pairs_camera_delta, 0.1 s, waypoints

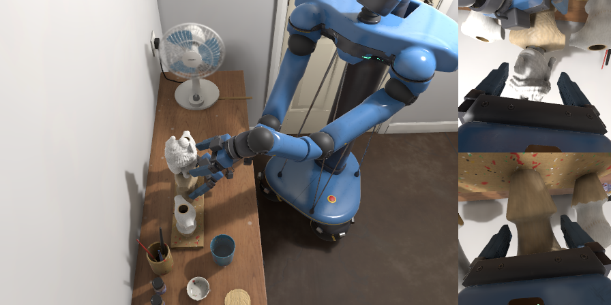R -145 111 1233, -81 59 9, 44 70 -56, 94. L -98 22 1104, -84 25 49, -13 77 -62, 94. Camera 1141, 0 -62 -78

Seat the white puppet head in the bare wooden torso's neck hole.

R: position x=+0 y=-1 z=-1 rotation rx=+0.7 ry=+0.0 rz=+0.2 | L: position x=+54 y=-16 z=-31 rotation rx=+0.1 ry=-0.2 rz=+0.3
